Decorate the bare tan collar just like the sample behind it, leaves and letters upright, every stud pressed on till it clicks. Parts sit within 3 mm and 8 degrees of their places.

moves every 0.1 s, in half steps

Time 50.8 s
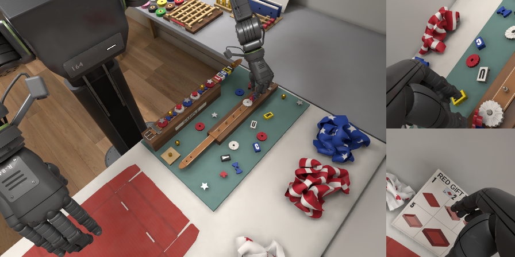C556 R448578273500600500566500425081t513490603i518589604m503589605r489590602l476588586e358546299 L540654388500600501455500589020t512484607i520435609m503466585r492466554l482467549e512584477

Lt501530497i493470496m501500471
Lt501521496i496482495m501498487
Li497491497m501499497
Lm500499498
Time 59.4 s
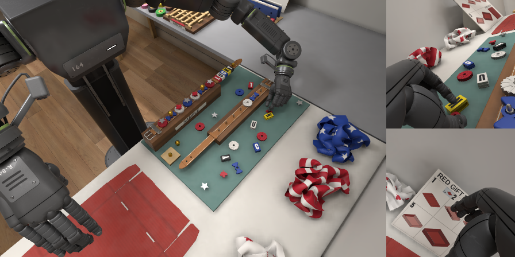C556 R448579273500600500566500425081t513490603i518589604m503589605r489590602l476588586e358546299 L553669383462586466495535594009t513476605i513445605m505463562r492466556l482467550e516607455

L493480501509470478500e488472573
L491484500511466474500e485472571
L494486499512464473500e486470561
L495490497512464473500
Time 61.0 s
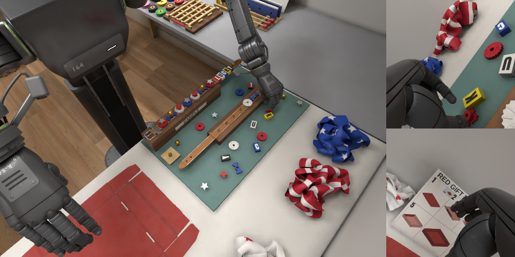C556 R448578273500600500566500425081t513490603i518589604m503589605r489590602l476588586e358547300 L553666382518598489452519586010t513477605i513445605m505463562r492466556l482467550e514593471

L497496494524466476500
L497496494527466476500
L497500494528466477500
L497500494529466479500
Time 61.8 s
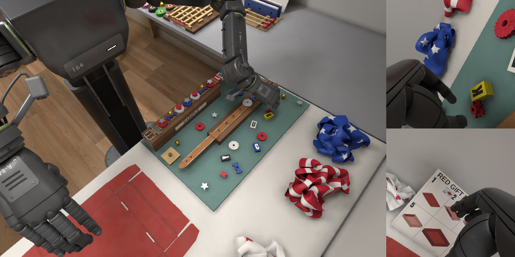C556 R448578273500600500566500425081t513490603i518589604m503589605r489590602l476588586e358547300 L553666381537588531425509565010t513477605i513445605m505463562r492466556l482467550e517603455

L492506489527478492500e529438391
L497504494524480493500e530400380
L503502499524480493500e518392367
L507502504527476492500e501406360
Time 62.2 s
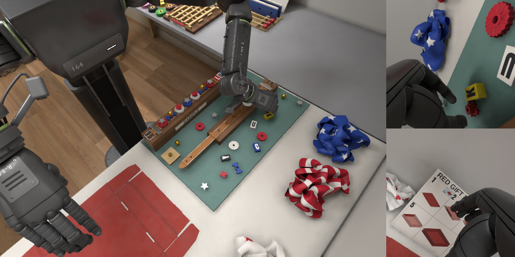C556 R448579273500600500566500425081t513490603i518589604m503589605r489590602l476588586e358546299 L552667380536580548418503557010t513477605i513445605m505463562r492466556l482467550e522591436

L510504503524476493500e489432372
L506512501519482494500e484468406
L502516501513490498500e486490441
hold
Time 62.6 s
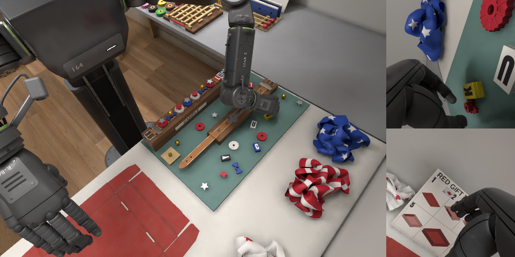C556 R448579272500600500566500425081t513490603i518589604m503589605r489590602l476588586e358546300 L553669380533573560412501548010t513477605i513445605m505463562r492466556l482467550e521583420

L498506504
hold
hold
hold
L500504500
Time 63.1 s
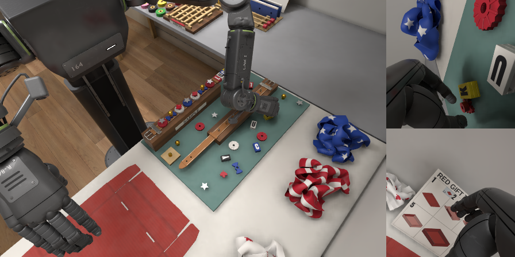C556 R448579273500600500566500425081t513490603i518589604m503589605r489590602l476588586e358546299 L553670381533572561412500547010t513477605i513445605m505463562r492466556l482467550e520583418

L502508501
L501512503
L501512503
L499510502
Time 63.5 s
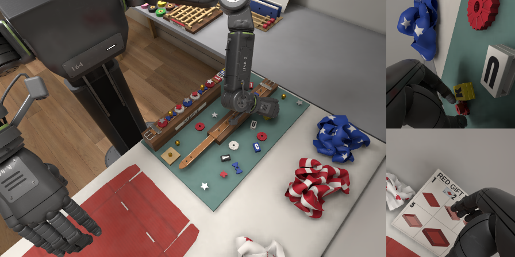C556 R448578273500600500566500425081t513490603i518589604m503589605r489590602l476588586e358546299 L553672381533572561412500547010t513477605i513445605m505463562r492466556l482467550e520584418

hold
hold
L499498502
hold
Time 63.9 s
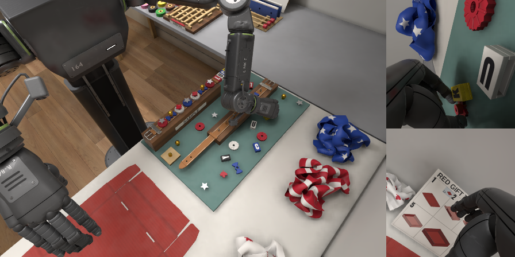C556 R448578273500600500566500425081t513490603i518589604m503589605r489590602l476588586e358546299 L553673381533572561412500547010t513477605i513445605m505463562r492466556l482467550e520585417

hold
Lt500495500i500504500
hold
Lt500495500i501504500
Lt500495500i501505500
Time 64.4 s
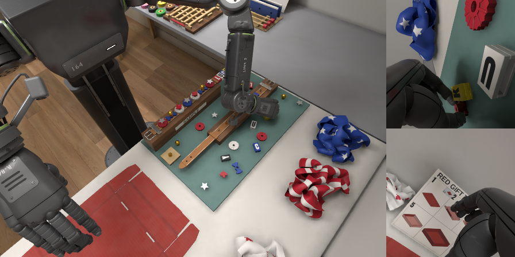C556 R448578273500600500566500425081t513490603i518589604m503589605r489590602l476588586e358546299 L553673381533572561412500547004t513473605i513449605m505463562r492466556l482467550e520585417

Lt500497500
Lt500496499i500503499
Lt501492497i501507497m500500498r500500498l500500498
Lm500500497
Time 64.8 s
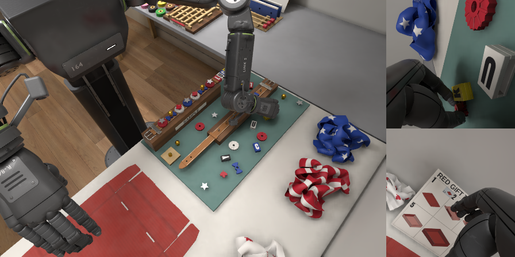C556 R448578273500600500566500425081t513490603i518589604m503589605r489590602l476588586e358546299 L553673381533572561412500547002t513471605i513450605m505463562r492466555l482467550e520585417

Lt501491497i501509497r500500497l501500498
Li501508498m500500497l501500498
Lr500500498
Lt501494499i501505499m500500497r500500498l500500498
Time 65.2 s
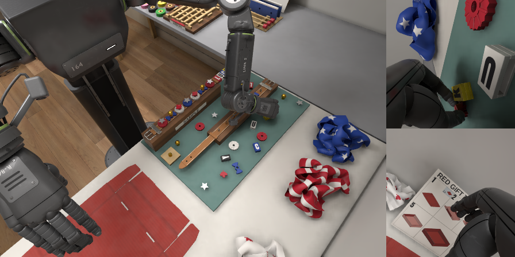C556 R448578273500600500566500425081t513490603i518589604m503589605r489590602l476588586e358546299 L553673381533572561412500547001t513471604i513451605m506463558r492466552l483467547e520585417

Lr500500498
Li501506498r500499498l500499499
hold
L499496502
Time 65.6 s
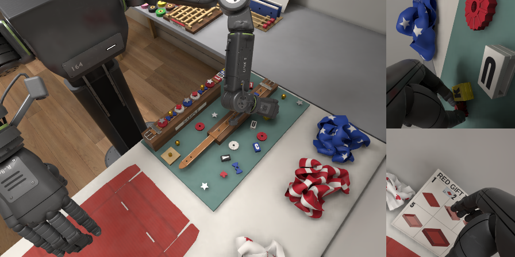C556 R448578273500600500566500425081t513490603i518589604m503589605r489590602l476588586e358546299 L553673381533572561412500547001t513471605i513451605m506463556r492465550l482466546e520585417

L500490504
L499484506
L501482507
L500480504497500501500
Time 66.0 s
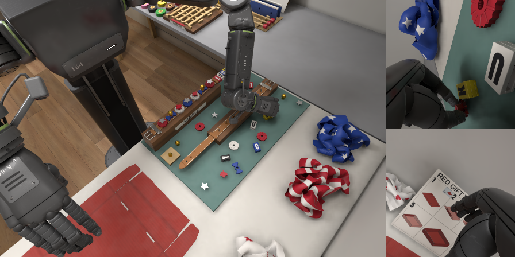C556 R448578273500600500566500425081t513490603i518589604m503589605r489590602l476588586e358546299 L553671381533572561412500547001t513471605i513451605m506463556r492465550l482466545e520584419

L500478500488500505500
L500478496478502511500
L500480491470504518500
L499484488464506522500
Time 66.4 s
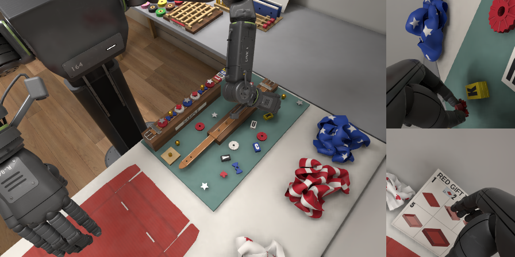C556 R448579273500600500566500425081t513490603i518589604m503589605r489590602l476588586e358546299 L553668380529579553412500548001t513471605i513451605m506463556r492465550l482466545e522581425

L500488487460506524500e509502573
Re505506498 L500492487457506525500t501492497i501506498l500500499e507520585
L502492488457506525500t501491497i501507498m500500499r499499499e503520583
L502492488457506525500l500499499
